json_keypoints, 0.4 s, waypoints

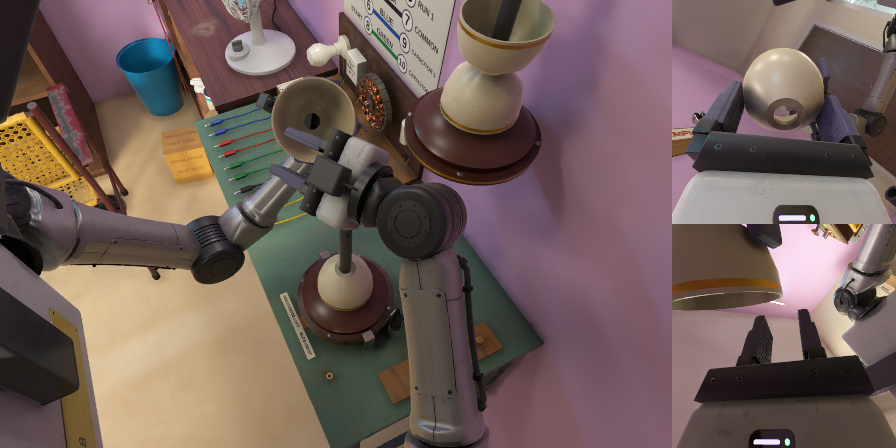R 415 107 469, -46 88 -10, -66 -41 -63, 34. L 473 182 436, -42 -57 71, -44 -56 -71, 90. Base. Camera 308 -250 866, 23 52 -83, 90 -43 -2
{"right": {"points": [470.0, 1.0, 481.1, 433.0, 118.2, 486.5, 397.4, 95.9, 452.0]}, "left": {"points": [523.3, 250.0, 351.5, 448.8, 151.1, 397.5, 496.8, 212.7, 475.4]}, "base": [0.0, 0.0, 0.000]}

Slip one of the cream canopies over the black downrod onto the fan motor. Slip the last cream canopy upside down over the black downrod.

{"right": {"points": [476.0, 22.6, 455.7, 439.1, 139.8, 461.2, 403.4, 117.5, 426.7]}, "left": {"points": [523.2, 249.7, 351.5, 450.8, 153.7, 401.1, 494.6, 209.7, 471.9]}, "base": [0.1, 0.0, 0.000]}
